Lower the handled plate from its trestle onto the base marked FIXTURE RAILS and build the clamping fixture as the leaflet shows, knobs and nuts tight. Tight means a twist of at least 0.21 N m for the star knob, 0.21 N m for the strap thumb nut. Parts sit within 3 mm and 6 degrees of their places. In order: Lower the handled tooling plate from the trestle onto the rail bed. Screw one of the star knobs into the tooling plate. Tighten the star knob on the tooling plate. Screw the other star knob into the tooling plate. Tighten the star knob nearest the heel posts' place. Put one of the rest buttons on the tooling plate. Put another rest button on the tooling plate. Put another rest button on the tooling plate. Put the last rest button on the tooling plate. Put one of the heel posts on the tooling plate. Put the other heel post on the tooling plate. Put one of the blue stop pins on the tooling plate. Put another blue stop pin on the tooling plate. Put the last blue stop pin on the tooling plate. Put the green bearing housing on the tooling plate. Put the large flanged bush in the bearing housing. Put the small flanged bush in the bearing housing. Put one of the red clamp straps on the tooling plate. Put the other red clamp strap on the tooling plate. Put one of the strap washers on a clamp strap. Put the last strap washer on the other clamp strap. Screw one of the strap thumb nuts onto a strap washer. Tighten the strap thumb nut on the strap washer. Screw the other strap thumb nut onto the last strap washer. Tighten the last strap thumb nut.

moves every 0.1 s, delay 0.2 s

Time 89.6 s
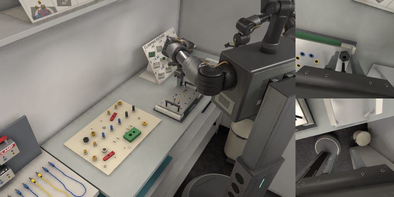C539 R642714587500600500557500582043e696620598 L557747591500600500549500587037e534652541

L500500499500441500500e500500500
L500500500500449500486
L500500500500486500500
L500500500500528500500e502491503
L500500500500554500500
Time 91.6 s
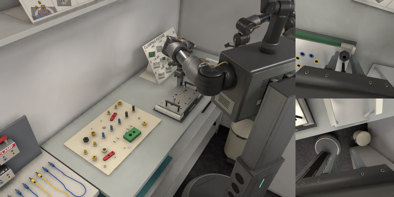C539 R642714587500600500557500582043e696620598 L557747591500600500550500587037e534651541

L500500499500442500500e501504501
L500499500500445500500e500500499
L501500500500463500500
L500500500
hold
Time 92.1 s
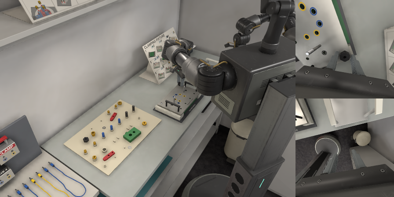C539 R642714587500600500557500582043e696620598 L557747591500600500456499590037e533655540

hold
hold
L500500500500522500486
L500500500500545500500
L500500500500558500500
L500500500500559500500e504483504
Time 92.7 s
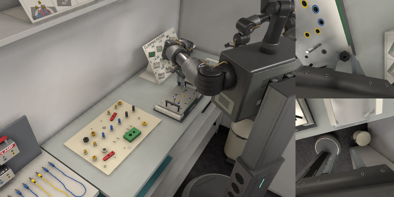C539 R642714587500600500557500582043e696620598 L557747591500600500467500594034e534655540

L500500500500559500500
L500500500500559500500
L500500500500559501500
L500500500500559501500e505491502
L500500500500559501500e502498501
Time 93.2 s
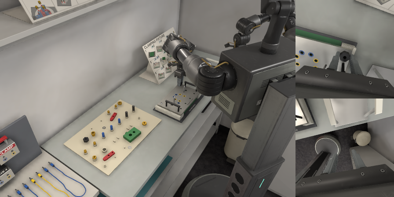C539 R642714587500600500557500582043e696620598 L557747591500600500563500578031e535648542

L500500500500551500515
L500499500500514500506e498505500
L501499500500472500500
L500500500500446500500
L499501500500441500500
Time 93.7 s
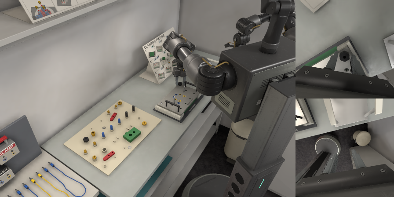C539 R642714587500600500557500582043e696620598 L557747591500600500597500525045e536646542

L499500500500441500500
L500500499500441500500
L500500500500441500500
L500500500500441500500e500506500
L500500500500442500500e500500500
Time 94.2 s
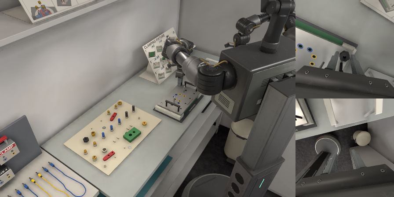C539 R642714587500600500557500582043e696620598 L557747591500600500530500595037e534653541

L500499500500449500486e501498502
L500500499500486500500
L500500500500528500500
L500500500500554500500
L500500500500559500500
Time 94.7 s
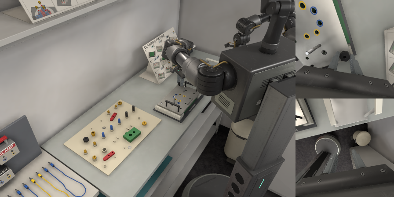C539 R642714587500600500557500582043e696620598 L557747591500600500468500595031e534655540

L500500500500559500500
L500500500500559500500e505482503
L500500500500560501500
L500500500500560501500e507487504
L500500500500561500500e502495501
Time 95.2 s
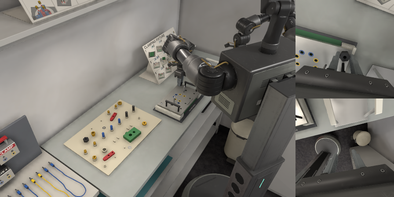C539 R642715587500600500557500582043e696620598 L557747591500600500562500579031e535648542

L500500500500554500514e499500500
L500500501500520500506
L500500500500483500500
L500500500500461500500
L500500500500456500500
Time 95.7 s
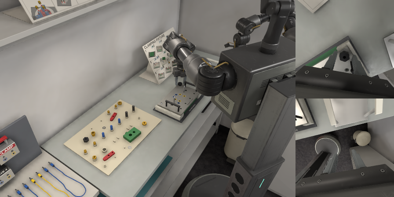C539 R642715587500600500557500582043e696620598 L557748591500600500598500522044e536646542

L500500500500456500500
L499500499500461500486
L500500499500491500500
L501500500500521500500
L501500500500526500500
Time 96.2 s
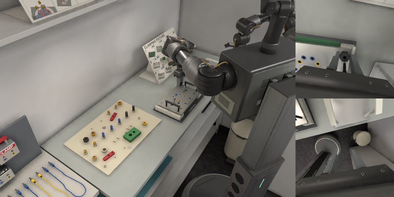C539 R642714587500600500557500582043e696620598 L557747591500600500562500579031e534651541

L500500500500514500492
L500500500500505500500
hold
hold
hold
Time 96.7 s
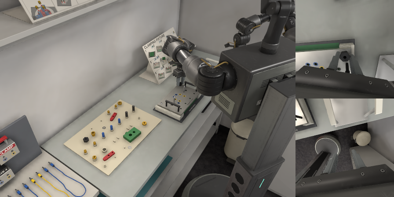C539 R642714587500600500557500582043e696620598 L557748591500600500580500560031e535650541

L500500500500513500500
L500500500500524500500
L500500500500530500500e504488502
L500500501500528500500
L501499500500520500500
hold
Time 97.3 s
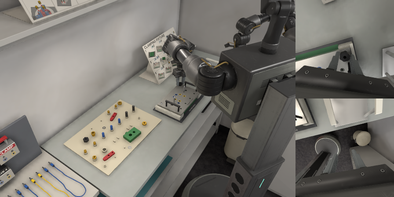C539 R642714587500600500557500582043e696620598 L557748591500600500592500539032e535648542

L500499501500503500490
hold
hold
hold
hold
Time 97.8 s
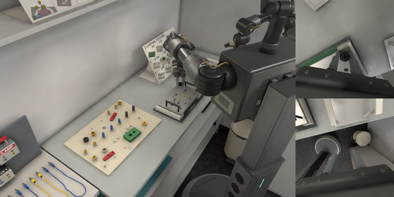C539 R642714587500600500557500582043e696620598 L557748591500600500597500522030e536646542

L500499501500501500514
L500499501500501500507
hold
L500500500
hold
hold
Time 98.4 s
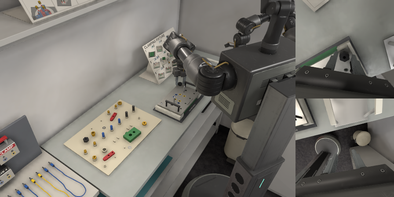C539 R642714587500600500557500582043e696620598 L557747591500600500598500521037e537646542

L500495499
L500486499
L498477498
L494472495500499500500
L485475487500498500500
L474482479500496500500
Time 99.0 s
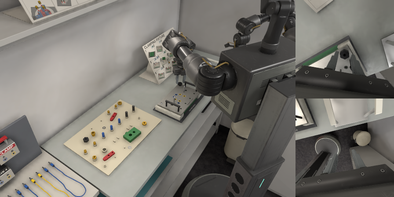C539 R642715587500600500557500582043e696620598 L557743591500600500598500521037e535642542

L465491471500495500500
L458497465500494500500
L455501462500493500500
L454502462500493500500
L454503462499493500500
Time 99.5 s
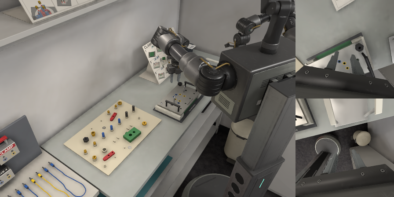C539 R642715587500600500557500582043e696620598 L544735580499600500596500528037e517635534

L455502462499493500500
L455503461499493500500e462496463
L455503461500493500500e464497461
L454503461500493500500e466498459
L454502462500493500500
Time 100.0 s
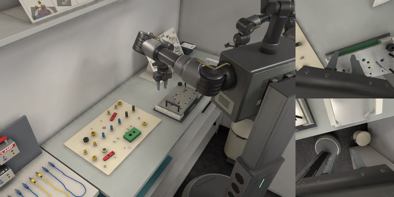C539 R642715587500600500557500582043e696620598 L521736562500600500592500539037e496634517

L454503462500493500500e470507454
L454502462500493500500e473509453
L455503461499493500500
L454502462500493500500
L455503462500493500500
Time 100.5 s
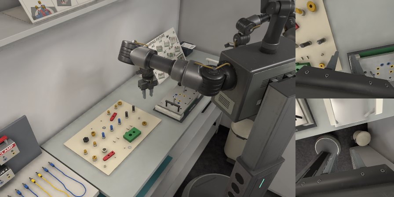C539 R642715587500600500557500582043e696620598 L498738542500600500586500550037e480635495

L455502462500493500500e485508453
L455502462500493500500e488510454
L454503461500493500500e491506457
L454503461500493500500
L455502462500493500500
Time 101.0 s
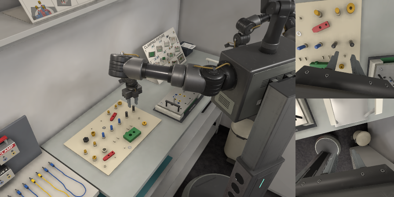C539 R642715587500600500557500582043e696620598 L476739524500600500580500560037e471638471

Re499500500 L454502462499493501500e497509467
L455502463499493501500
L455503462500493500504
L455503462500493500500
L454503461500493500500
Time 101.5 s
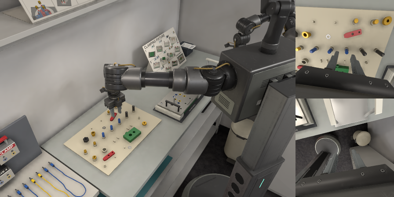C539 R642714587500600500557500582043e696620598 L453740505500600500572500569037e469641454

L455502462500493501500
L455502462500493501500
L455503462500493501500
L458504465500494500500
L465506471500495500500
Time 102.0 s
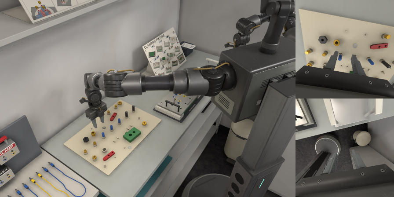C539 R642714587500600500557500582043e696620598 L430742486500600500563500578041e469644447

L476509481499497501500
L487512490
L495511497
hold
L500502500
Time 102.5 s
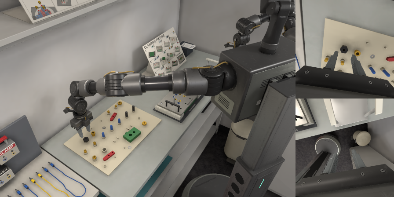C539 R642714587500600500557500582043e696620598 L415745473500600500557500582041e469649454

hold
hold
L500502500500492500500
L500504500500484500500
L501506500500480500500
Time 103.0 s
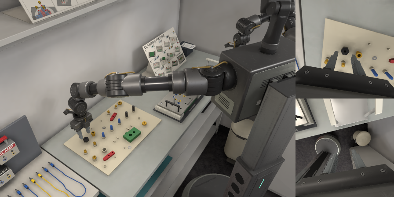C539 R642714587500600500557500582043e696620598 L415747473500600500557500582041e469651455

L501506500500480500500
L500506500500480500500
L500506500500480500500
L500506501500480500500
L500506501500481500500
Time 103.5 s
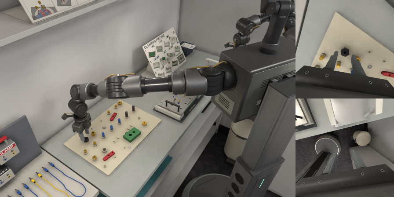C539 R642714587500600500557500582043e696620598 L415750473500600500526500596041e470654456

L500507500500484500500
L500508500500488500500
L500511499500493500500
L501514500
L500511500
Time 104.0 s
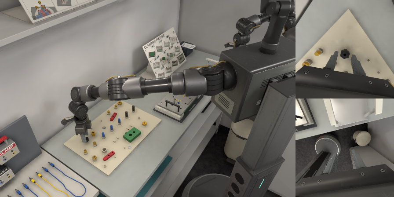C539 R642714587500600500557500582043e696620598 L415754473500600500499500600041e471658458

L500506500
hold
hold
hold
L500499500500500500460
hold
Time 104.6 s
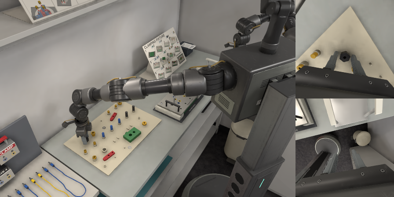C539 R642714587500600500557500582043e696620598 L415758473500600500498500600041e471662461

hold
hold
hold
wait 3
L501492500
L502482501
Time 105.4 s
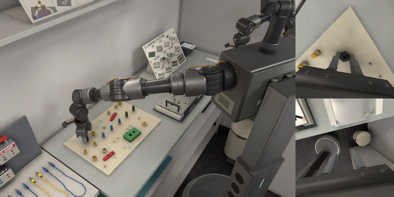C539 R642714587500600500557500582043e696620598 L415757473500600500498500600031e471662461

L508473505
L518471511500499500500
L532474520
L543480527501499500500
L549487531
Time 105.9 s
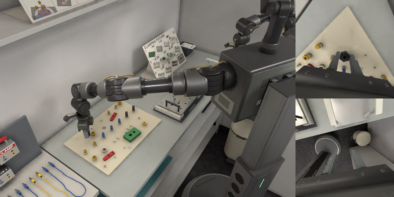C539 R642714587500600500557500582043e696620598 L419747476499600500497500600031e470653452

L551491533500499499500
L552493534500498499500
L552494534500498499500
L552495533e499498510
L553495533500499499500e499497516
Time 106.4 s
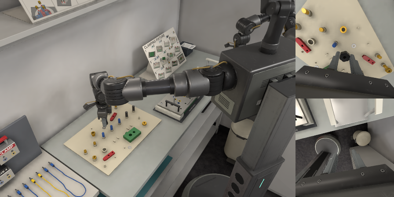C539 R642714587500600500557500582043e696620598 L443741492499600500495500600031e470648442

L553494533500499499500
L552494533500498499500
L552495534
L551495533e501498537
L552494534500499499500e502492544
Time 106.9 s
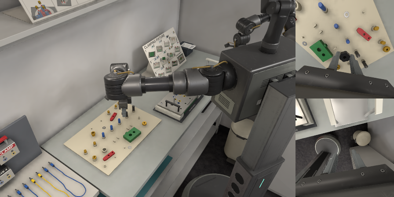C539 R642714587500600500557500582043e696620598 L469738508499600500493500600031e469647450

L551493533e505488548
L552493533500498500500e508489550
L552493533e511486552
L552495532e514489553
L550493533500499499500e518493551
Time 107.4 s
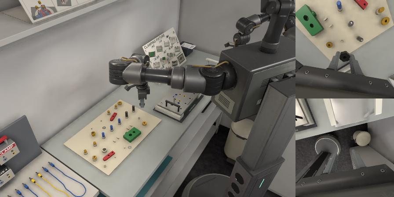C539 R642714587500600500557500582043e696620598 L495735524499600500491500600031e471644471

L549496532e521496550
L545501529500498499500e524495548
L534509521e520498537
L523516514
L511521506500500500500
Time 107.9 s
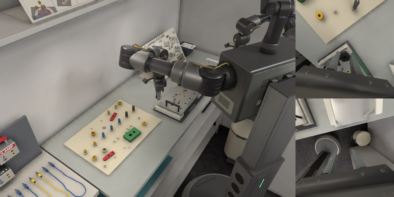C539 R642714587500600500557500582043e696620598 L518734540500600500489500599031e480640497

L503518502
L499511500
hold
L500501500
hold
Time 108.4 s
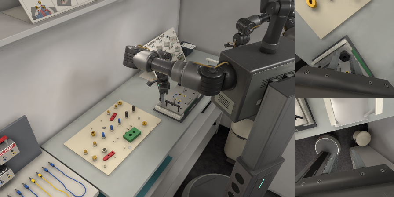C539 R642714587500600500557500582043e696620598 L522742542500600500488500599031e485644504

hold
hold
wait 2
L500503499
L500508499
L500511499
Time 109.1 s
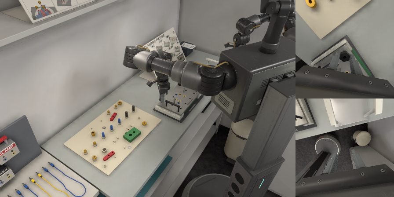C539 R642714587500600500557500582043e696620598 L523742542500600500488500599031e485645504

L500510500
L500506500
hold
hold
L501501500500521500500
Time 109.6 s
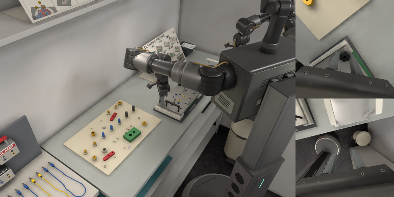C539 R642714587500600500557500582043e696620598 L522746542500600500488500599031e485647504

L501501500500541500500e503494505
L501501500500553500500
L501501499500554500500
L501501499500555500500
L501500499500554500500e503492505
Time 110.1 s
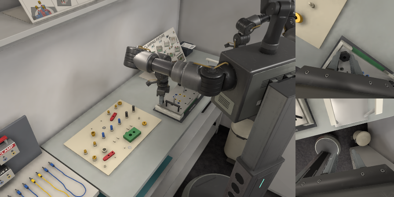C539 R642715587500600500557500582043e696620598 L522746542500600500531500595031e486645505

L501500499500555500500
L501500499500555500500
L501500499500554500500
L501500499500547500514e504492505
L501500499500511500506
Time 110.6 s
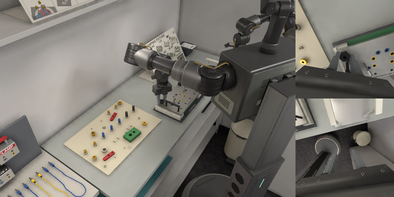C539 R642714587500600500557500582043e696620598 L522746542500600500595500532031e487642507

L501500499500471500500
L500500500500447500500
L499500500500441500500
L499500500500441500500e498507497
L500500500500440500500
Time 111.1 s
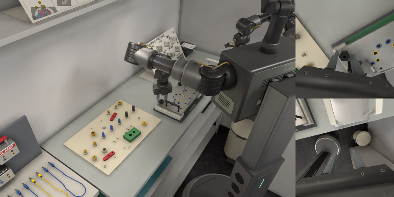C539 R642715587500600500557500582043e696620598 L523746542500600500595500531037e487642507

L500499501500441500500
L500500500499441500500
L500500500500441500500e499507498
L500500500500448500486
L500500499500486500500
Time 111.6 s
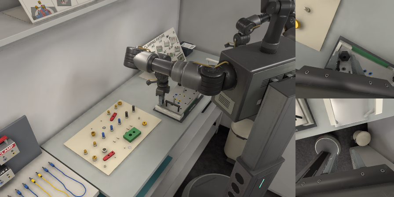C539 R642715587500600500557500582043e696620598 L523746542500600500524500597037e485646505

L500500500500527500500
L500500500500553500500e503491505
L500500500500559500500
L500500500500560500500
L500500500500559500500
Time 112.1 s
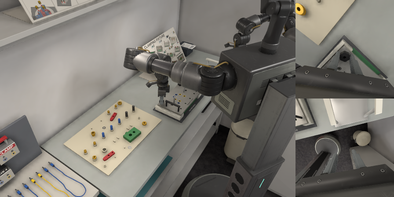C539 R642714587500600500557500582043e696620598 L523746542500600500519500598030e485646505

L500500500500559500500e504491505
L500500500500559500500
L500500500500559500500
L500500500500551500514
L500500500500514500507
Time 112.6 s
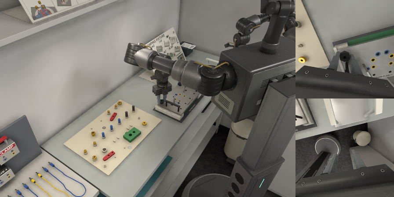C539 R642714587500600500557500582043e696620598 L522746542500600500594500535030e487642507

L500500500500473500500e499502500
L500500499500447500500
L500499500500441500500
L500500500500441500500
L500500500500440500500e498507497
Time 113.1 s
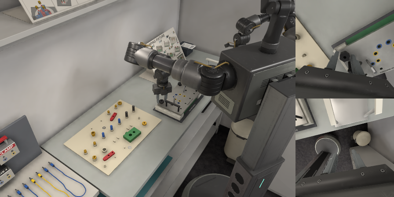C539 R642714587500600500557500582043e696620598 L523746542500600500595500531037e487642507

L500500500500441500500
L500500500500441500500
L501500500500441500500
L500500500500449500486e499505498
L500500499500486500500
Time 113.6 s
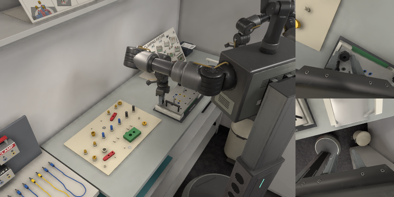C539 R642714587500600500557500582043e696620598 L523746542500600500523500597037e485646505

L500500500500528500500
L500500500500553501500
L500500500500559501500e503492505
L500500500500559500492
L500500500500559500500
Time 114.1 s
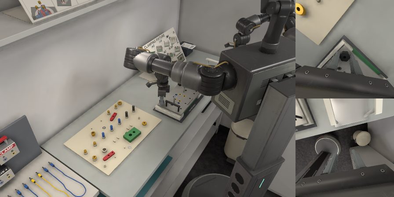C539 R642714587500600500557500582043e696620598 L523746542500600500519500598031e485647505

L500500500500560500500e504491505
L500500500500560500500
L500500500500559500500
L500500500500551500514
Re500499500 L500500500500514500506e502496502
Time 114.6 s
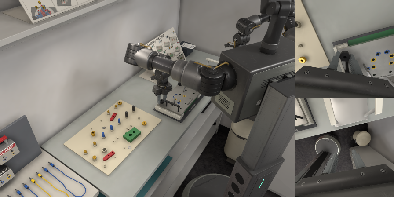C539 R642714587500600500557500582043e696620598 L523746542500600500594500535031e487642507

L500500500500472500500
L500500500500447500500
L500500500500441500500
L500500500500441500500
L500500499500441500500e498506497
